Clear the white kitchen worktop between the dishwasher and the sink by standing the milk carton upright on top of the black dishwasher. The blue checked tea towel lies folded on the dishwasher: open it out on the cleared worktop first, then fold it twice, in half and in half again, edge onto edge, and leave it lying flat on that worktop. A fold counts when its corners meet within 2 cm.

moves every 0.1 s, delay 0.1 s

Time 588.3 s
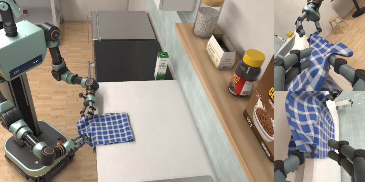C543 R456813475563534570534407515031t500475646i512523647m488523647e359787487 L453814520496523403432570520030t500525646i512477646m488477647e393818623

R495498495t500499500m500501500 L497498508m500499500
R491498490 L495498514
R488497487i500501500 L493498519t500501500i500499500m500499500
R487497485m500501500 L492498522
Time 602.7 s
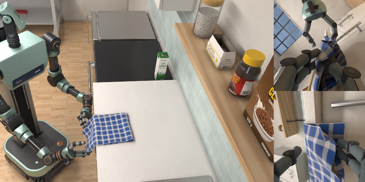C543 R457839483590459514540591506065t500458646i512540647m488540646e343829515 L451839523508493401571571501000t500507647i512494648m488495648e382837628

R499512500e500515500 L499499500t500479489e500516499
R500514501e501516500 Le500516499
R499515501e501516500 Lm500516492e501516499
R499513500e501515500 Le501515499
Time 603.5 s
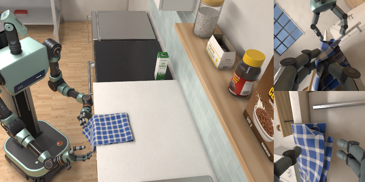C543 R456850483590459514540591506065t500458646i512540647m488540646e343841515 L450839522508494401571571501000t500506647i512495648m488495648e381848628

hold
hold
hold
Li500515492
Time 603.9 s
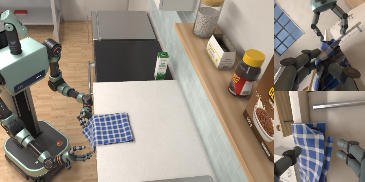C543 R456850483590459514540591506065t500458646i512540647m488540646e343841515 L450839523508493401571571501000t500506647i512495648m488495648e381849628

hold
hold
L500499500
hold
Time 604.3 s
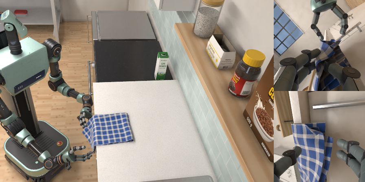C543 R456850483590459514540591506065t500458646i512540647m488540646e343841515 L450839522508494401571571501000t500506647i512494647m488495648e381849628

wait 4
R502499501t500498500i500502500m500502500
R505498502t500497500i500504500m500504500
R509497503i500503500
R511497503m500502500
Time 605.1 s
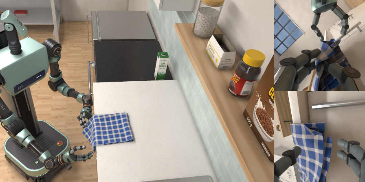C543 R458850483590459514540591506068t500457646i512542647m488542647e344840515 L451839522508494401571571501000t500506647i512494647m488495648e382849628

R512497503
R511498503
R510496502
R508495502
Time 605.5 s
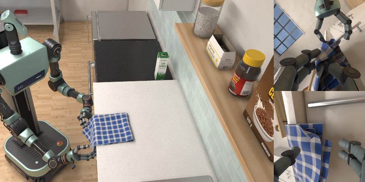C543 R463849484590459514540591506071t500455646i512543647m488544646e349838514 L451839522508494401571571501000t500506647i512494647m488495648e382849628

R505492501
R501490500
R499489500
R498488501
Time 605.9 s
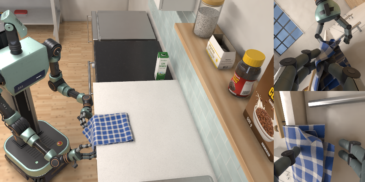C543 R466846485590459514540591506071t500455646i512543647m488544646e351837514 L451839522508493401571571501000t500506647i512494647m488495648e382849628

R497490500
R496492500
R493495499501500499500
R490497499501499499500
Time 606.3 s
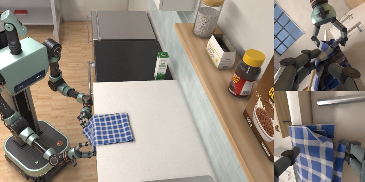C543 R465842485590459514540591506071t500455646i512543647m488544646e348839516 L451839522508493401571571501000t500506647i512494647m488495648e382849628

R489498499500499499500
R490498499
R491497498500499498500
R491495498
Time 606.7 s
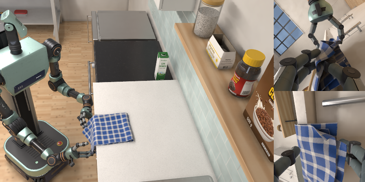C543 R461842484590458515541591507071t500455646i512543647m488544646e345840516 L451839522508494401571571501000t500506647i512494647m488495648e382849628

R493493499500499498500
R494492500501498497500
R495491499501498496500
R495491499500499496500
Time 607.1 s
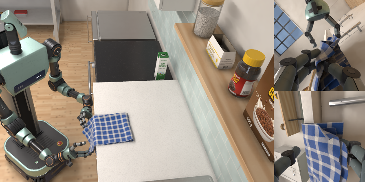C543 R458839483588455516544589508071t500455646i512543647m488544646e343841516 L451839522508493401571571501000t500506647i512494647m488495648e382849628

R496492500500499497500
R497494500
hold
hold
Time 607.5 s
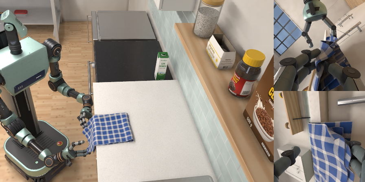C543 R456836483586452517547588509071t500455646i512543647m488544646e343841515 L451839522508494401571571501000t500506647i512494647m488495648e382849628

hold
hold
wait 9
R499499501500499499500t500502500i500498500m500498500
R499500501t500504500i500497500m500497500
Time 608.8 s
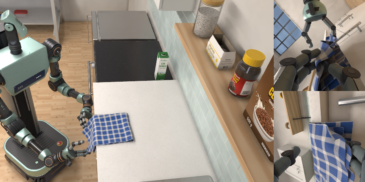C543 R456836483586452517547588509071t500455646i512543647m488544646e343841515 L451839522508494401571571501000t500506647i512495647m488495648e382849628

R499501500t500503500
R500501500t500503500i500497500m500497500
R500501501t500509499i500493500m500492500
R500501501t500505500i500495500m500495500
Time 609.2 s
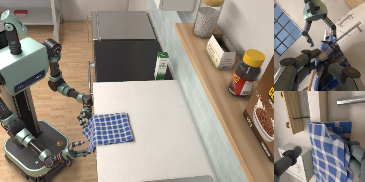C543 R456837483585451518548587510065t500459646i512541647m488541647e344840514 L451839522508494401571571501000t500506647i512495647m488495648e382849628

R500501501t500505500i500495500m500495500
R500501501t500502500i500498500m500498500
R500501501t500508499i500494499m500494499
R500501500t500505500i500495500m500495500
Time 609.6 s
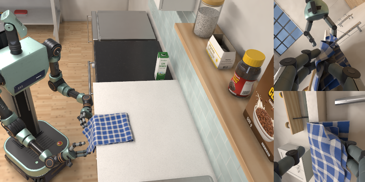C543 R457838483585451518548587510053t500465646i512535647m488535647e344840514 L451839522508494401571571501000t500506647i512495647m488495648e382849628

R500501500t500505500i500495500m500495500
R500501501t500504500i500495500m500496500
R500501501t500504500i500495500m500496500
R500501501t500504500i500495500m500495500
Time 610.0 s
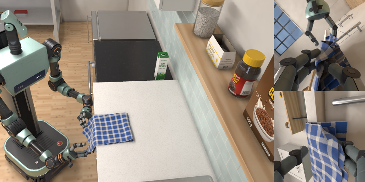C543 R457839483585451518548587510041t500471645i512530647m488530646e345840514 L451839522508494401571571501000t500506647i512495647m488495648e382849628

R500502501t500504500i500495500
R501502501t500504500i500495500m500496500
R501501501t500504500i500495500m500496500
R501501501t500504500i500495500m500496500
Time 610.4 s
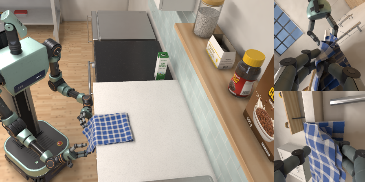C543 R458840483585451518548587510031t500476645i512524647m488525646e346839513 L451839522508494401571571501000t500506647i512495647m488495648e382849628

R500501500t500504500i500495500m500496500
R500502500t500504500i500495500m500496500
R501502501t500504500i500495500m500496500
R501501501t500504500i500495500m500492500
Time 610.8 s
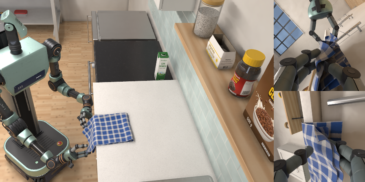C543 R458841483585451518548587510021t500481645i512518647m488521646e347839513 L451839522508494401571571501000t500506647i512495647m488495648e382849628

R501502501t500504500i500495500m500496500
R500502501t500504500i500495500m500496500
R500501501t500504500i500495500m500496500
R501501500t500504500i500495500m500496500
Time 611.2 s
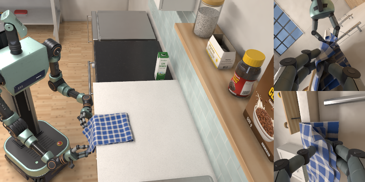C543 R459842484585451518548587510011t500486645i512513647m488515646e348838512 L451839522508494401571571501000t500506647i512495647m488495648e382849628

Rt500504500i500495500m500496500
Rt500504500i500495500m500495500
Rt500504500i500495500
Rt500504500i500494500m500495500
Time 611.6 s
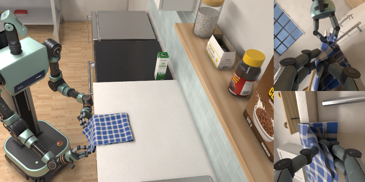C543 R460843483585451518548587510001t500490645i512507647m488510646e349837512 L451839522508494401571571501000t500506647i512495647m488495648e382849628

Rt500505500i500494499m500495500
Rt500506500i500494499m500495500
R499499501t500502499m500494499
Ri500496498m500493499
Rt500509496i500491496m500494497
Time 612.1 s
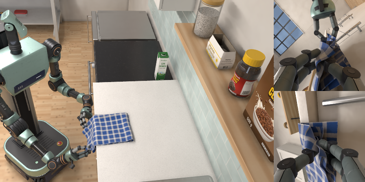C543 R459843484585451518548587510000t500491647i512506649m488506648e349837512 L451839522508494401571571501000t500506647i512495647m488495648e382849628

Rt500516493i500487494m500491495
Rt500522489i500483491m500487492
Rm500486493
hold
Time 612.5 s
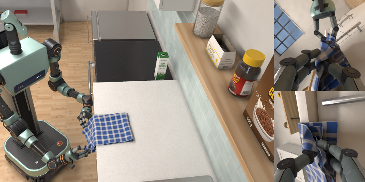C543 R460843484585451518548587510000t500493646i512504648m488505647e349837512 L451839522508494401571571501000t500506647i512494647m488495648e382849628

Ri500484492
hold
hold
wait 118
R497497500500499501500 L498498500499501501500
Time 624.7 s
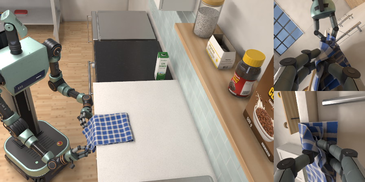C543 R460843484585451518548587510000t500493646i512504648m488505647e349837512 L451839522508494401571571501000t500506647i512494647m488495648e382849628

R495494499500499503500 L496497500498501503500
R492491497499498504500 L495495499497502505500
R488488497499497505500 L493493499496504507500
R488486496498497507500 L493493499496504509500
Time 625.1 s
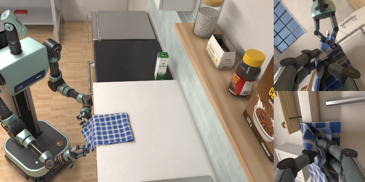C543 R457840483587455521543590510000t500493646i512504648m488505647e345839513 L449838522506490401566575497000t500506647i512494647m488495648e381849627

R488486496498498508500 L492492499497504510500
R488485497498497508500 L491489498498504511500
R489485497498497508500 L491488498500503512500
R490484496497497508500 L491486499502503512500
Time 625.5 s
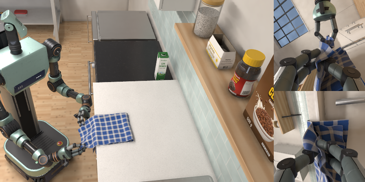C543 R452835481591467526531594509000t500493646i512504648m488505647e336843513 L446834521502487401553584490000t500506647i512494647m488495648e380849626

R490484497497497508500 L491486499503503512500
R493483498497497508500 L493484499504503513500
R495483498498497508500 L495483500506503513500
R497481498498497507500 L497482500508502513500
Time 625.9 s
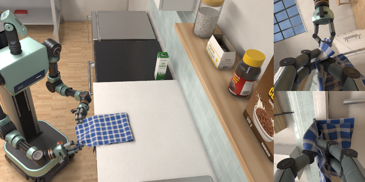C543 R449828480593480531519598506000t500493646i512504648m488505647e331844510 L442828521500493400535593494000t500506647i512494647m488495648e379849624

R497481499497497507500 L499482500508501513500
R499481500497497506500 L501482501507500513500
R501482500498498506500 L503483501506499512500
R503482500498499506500 L505483501505499512500
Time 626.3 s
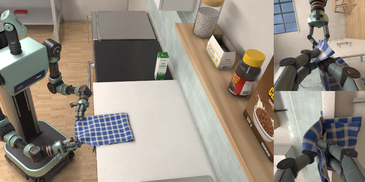C543 R448821479593491535508600504000t500493646i512504648m488505647e331842506 L442821521499505400517598505000t500506647i512494647m488495648e382848621

R504482500498499505500 L506483501504498511500
R505483501498499504500 L506484501504497510500
R504484501498499504500 L506484501503498510500
R503487501498499504500 L505487501502498508500
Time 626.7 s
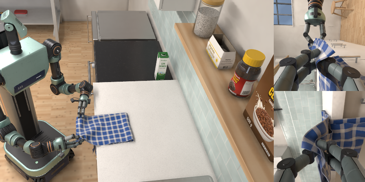C543 R450814479593499537501600501000t500493646i512504648m488505647e335840503 L445814521501512401500599512000t500506646i512494647m488495648e388848618

R502491501 L503492501502499505500
R501495501500500501500 L501495501
hold
hold
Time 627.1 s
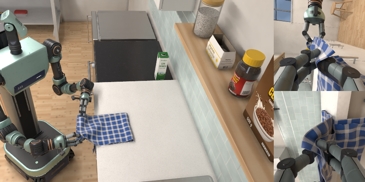C543 R452811479593503537497600500000t500493646i512504648m488505647e337839502 L447811521501514401493599514000t500506646i512494647m488495648e392847617

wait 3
L500499501500499501500
R502498501 L502498501500498502500
R506497502499500501500 L505497501500497504500
R512495503 L511496502501494507500
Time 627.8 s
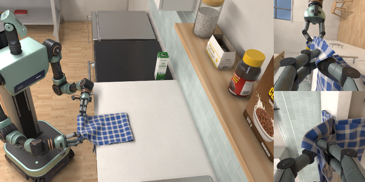C543 R452811479593503537497600500000t500493646i512504648m488505647e338839502 L448811521503514401491599514000t500506646i512494647m488495648e392847617

R516495503499500501500 L516494503501492509500
R519494503499501502500 L519493504501491511500
R521493504499501502500 L520493504502490512500
R522492504499500502500 L520492504502489512500
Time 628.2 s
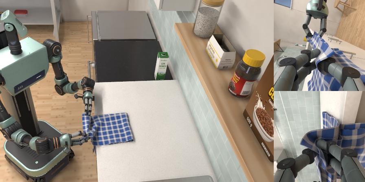C543 R460809480593506537495600498000t500493646i512504648m488505647e345836503 L456809522513517402474596514000t500506646i512494647m488495648e396847617

R521493504499500502500 L520492504501489512500
R521493504499501502500 L521492504501489512500
R521493504499501502500 L521493504502489512500
R521493503500501502500 L520492504502489513500
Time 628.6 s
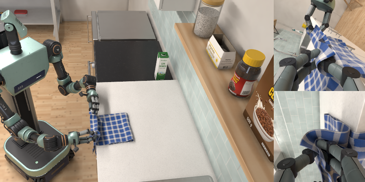C543 R470806482593509536492600497000t500493646i512504648m488505647e355831504 L466806523525523406455589510000t500506646i512494647m488495648e403845615

R521493503500501502500 L520492504502489513500
R520493503499500502500 L519493503501490511500
R517494503499500502500 L517493503501491510500
R512495502 L512494503501493508500
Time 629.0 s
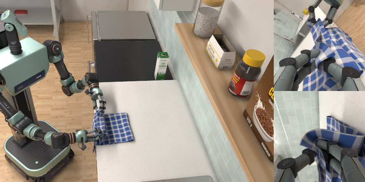C543 R480804483593512536489599496000t500493646i512504648m488505647e363825504 L475803525534531411438578504000t500506646i512494647m488495648e410842611

R507496501499501501500 L507496502501496505500
R503497501
L500499501
hold
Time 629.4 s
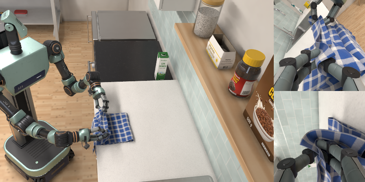C543 R483803484593514535487599495000t500493646i512504648m488505647e366822504 L478802525536534413433574501000t500506646i512494647m488495648e414840610

hold
hold
R498497500 L498496500
R498491500e500491499 L498490500e500492498
R499483500e500482499 L499483501e500483500
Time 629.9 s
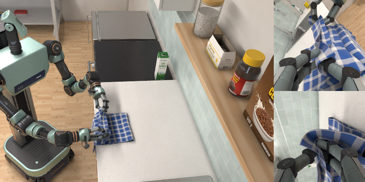C543 R483803484593514535487599495000t500493646i512504648m488505647e366822504 L478801525536534413433574501000t500506646i512494647m488495648e414840609

R499477500e501477499 L499478501e501479500
R499473501e502476498 L499473501e503477497
R499473500e502477498 L499473501e503477497
R499477500e501478499 L499477501e501479499
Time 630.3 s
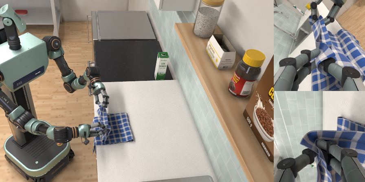C543 R483792484593514535487599495000t500493646i512504648m488505647e366813504 L478791525536534413433574501000t500506646i512494647m488495648e415832609

R499480500e500479499 L499481501e499480500
R498479501e500479499 L499479501e500480499
R498479501e500479499 L499479501e500480499
R499479500e501478499 L499478501e500479499
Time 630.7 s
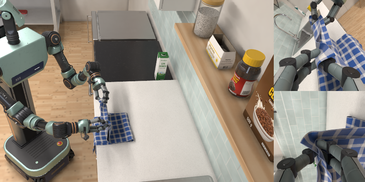C543 R483783484593514535487599495000t500493646i512504648m488505647e367804504 L478782525536534413433574501000t500506646i512494647m488495648e415822609

R499479500e501478499 L499480501e500480499
R499479500e501479499 L499480501e500480499
R499483500e500480499 L499483501e498481500
R499490500e499485500 L498490501e496487501
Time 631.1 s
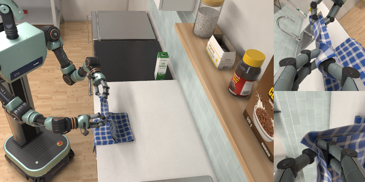C543 R483774483593514535487599495000t500493646i512504648m488505647e367795504 L478773525536534413433574501000t500506646i512494647m488495648e415813609

hold
hold
hold
hold
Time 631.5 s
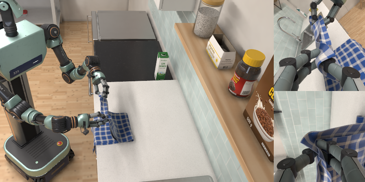C543 R483773483593514535487599495000t500493646i512504648m488505647e366792504 L478772525536534413433574501000t500506646i512494647m488495648e414810610

R498498501 L499498501
R498498501
R501497501 L502497501500499501500
R504495502 L506495502499498502500
R509492503500501500500 L511492503499497503500
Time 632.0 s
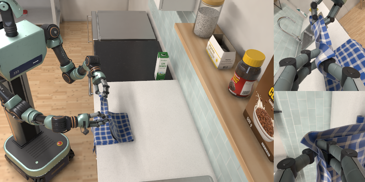C543 R484773484593514535487599495000t500493646i512504648m488505647e366791504 L479772525536534413433574501000t500506646i512494647m488495648e415810610

R512490504500502500500 L515490504498497504500
R514489504500503500500 L518488505498496504500
R515488504 L520488506498496504500
R515487504500502500500 L520487505497496505500
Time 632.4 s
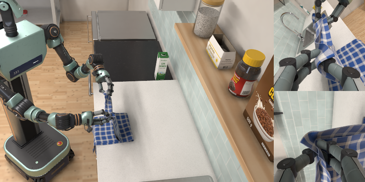C543 R489769485593514533487599496000t500493646i512504648m488505647e370788505 L485768526539534414429570496000t500506646i512494647m488495648e422807612

R514487504500503499500 L519487504498496505500
R513487504500503499500 L519487504498496504500
R512487503500503499500 L519486504498496503500
R512486503500503498500 L519486505498496503500
